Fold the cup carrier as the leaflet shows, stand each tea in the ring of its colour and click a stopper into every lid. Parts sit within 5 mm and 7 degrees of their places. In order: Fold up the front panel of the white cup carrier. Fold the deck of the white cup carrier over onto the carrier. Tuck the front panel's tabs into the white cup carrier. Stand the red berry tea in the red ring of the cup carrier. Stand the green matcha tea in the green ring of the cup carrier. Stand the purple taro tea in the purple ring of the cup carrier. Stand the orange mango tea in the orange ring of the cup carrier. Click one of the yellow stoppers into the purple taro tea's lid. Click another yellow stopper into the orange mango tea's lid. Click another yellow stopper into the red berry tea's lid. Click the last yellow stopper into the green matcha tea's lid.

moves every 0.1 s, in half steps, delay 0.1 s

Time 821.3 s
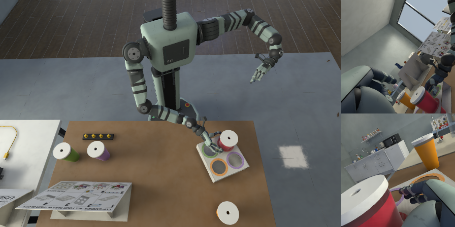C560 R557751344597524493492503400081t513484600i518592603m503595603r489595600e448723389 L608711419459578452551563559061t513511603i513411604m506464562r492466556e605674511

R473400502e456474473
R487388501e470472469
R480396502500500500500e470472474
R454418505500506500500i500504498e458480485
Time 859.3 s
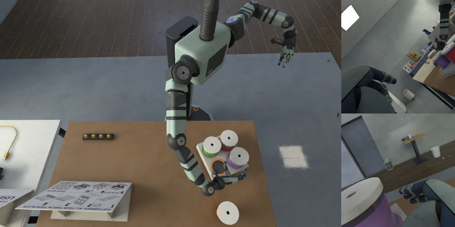C560 R572749306542529586589502455081t513485601i518593603m504595603r489595600e497696327 L656711447482578440522563575061t513511603i513411604m506464562r492466556e616674530

R490396492
R491398496500502500500i500502499
R484414489500510500500i500502498r500501500
R472434477499522503500
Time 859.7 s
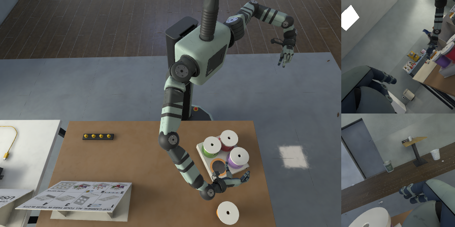C560 R570730303543529586589502455081t513485601i518593603m504595603r489595600e487681323 L656711447482578440522563575061t513511603i513411604m506464562r492466556e616675530

R454460462498536504500t500498499i500504497m500502499r500501499
R441476452496548505500t500499500i500503498m500500499
R433488447497554507500t500497499i500507496m500502498r500502498
R432494445497556507500t500501500i500503498m499500500r501500500
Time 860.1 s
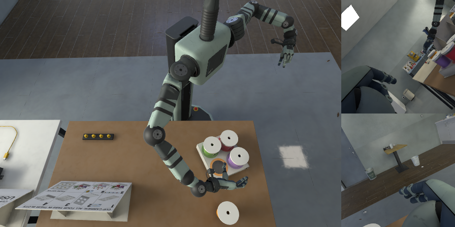C560 R562720295561532573576503435081t513483600i517592603m504596602r489596599e472673326 L656711447482578440522563575061t513511603i513411604m506464562r492466556e616674530

R435498446495554508500t500498498i501508495m500503498r500503499
R436500445495554508500t500501500i501503498m500499501r500499501
R436498445494554506500t500497498i500505496m500503498r500502498
R436498445494554506500t500499500m500501500r500500499
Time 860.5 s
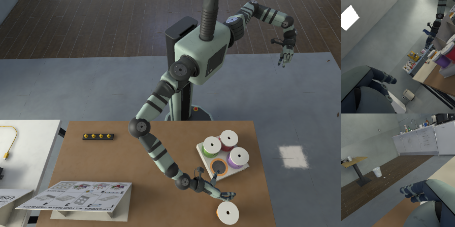C560 R549720282582537543544504410081t513482599i518595602m503597601r489598598e458669333 L656711447482578440522563575061t513511603i513411604m506464562r492466556e616674530

R435498443495556508500t499496498i500506496m500504498r500504497
R435500443495556508500t500499500i500505497m500501500r500501500
R442508446495554508500t500497498i500506496m500503498r500504498
R453520453496550505500t500498498i500505496m500502498r500502499
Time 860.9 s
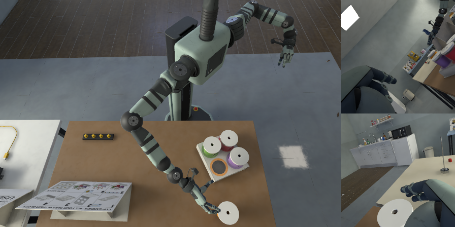C560 R536720269590543506506502400081t512480598i517597601m503600600r489600596e451666338 L656711447482578440522563575061t513511603i513411604m506464562r492466556e616674530

R477542470498534504500i501505496
R500558484498516501500i501504497
R506544494498506501500i501503497
Ri500503497
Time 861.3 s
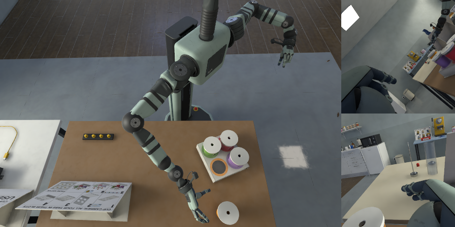C560 R531728261588545483481500402081t512478597i518599600m503601598r489602595e454668336 L656711447482578440522563575061t513511603i513411604m506464562r492466556e616674530

R497500502i500503497
Ri500503497
R503502501i500503497
R520528495500500496500i500503497
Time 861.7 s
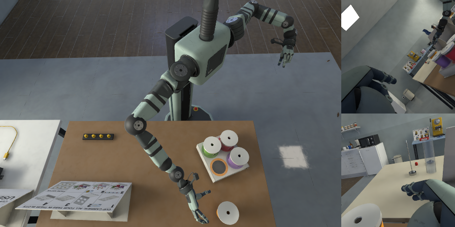C560 R531730261587545482479500402081t512478596i518599600m503601598r489602595e455669335 L656711447482578440522563575061t513511603i513411604m506464562r492466556e616674530

R540554490498500489500i500503497
R551570488497498488500i500503497
R552570490497500488500t500500501i500503498m500499501r500499500
R551562492497500490500i500503497
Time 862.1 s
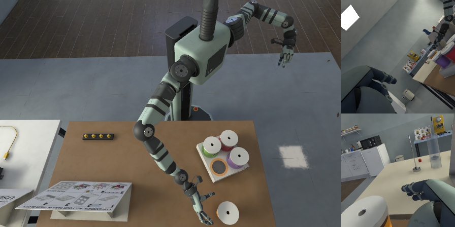C560 R538739259590540482480500402081t512478596i517599600m503601598r489602595e465676329 L656711447482578440522563575061t513511603i513411604m506464562r492466556e616674530

R550552493497500490500t500501501i500496501r500498501
R549538492t500505502m500496503r500496503
R549526492t500505502i500489504m500499500r500494504
R535512493t500513505i500487505m500496501r500491505
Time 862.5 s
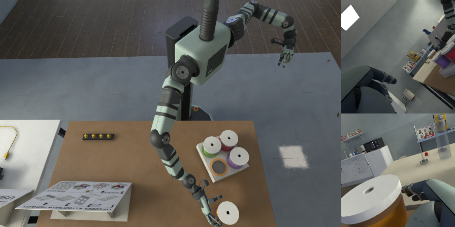C560 R548751257592534482481500402081t512479598i517594602m503600599r489600596e480688326 L656711447482578440522563575061t513511603i513411604m506464562r492466556e616674530

R521504497t500500501i501497501m500497501r500499501
R507498500t500500501m500496503r500498501
Rt500498500m500497503r500497502
Rt500503502m500496503
